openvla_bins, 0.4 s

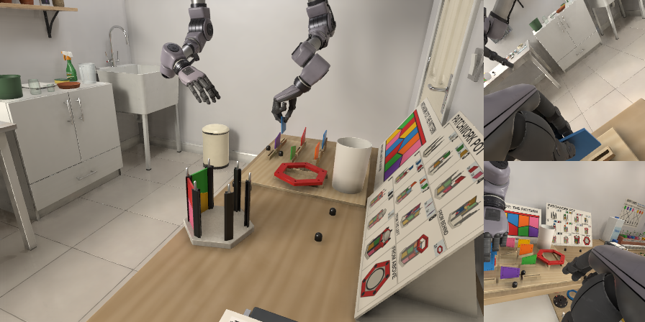R -118 -230 1157, 45 83 34, 44 13 -89, 96, tips 15 -12 123, 26 105 124, 5 106 125, -16 106 122, -40 102 103. L 158 -159 1195, -3 92 39, 92 17 -35, 0, tips 14 -40 124, 21 -54 125, 5 -54 125, -12 -42 56, -28 -40 51. Base. Camera 426, 2 -92 -39

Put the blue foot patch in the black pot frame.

128 128 128 128 128 128 255 128 128 128 128 128 128 128 128 128 128 128 128 128 128 128 128 112 122 128 128 128 0 128 128 128 128 128 128 128 128 128 128 128 128 128 128 128 128 128 128
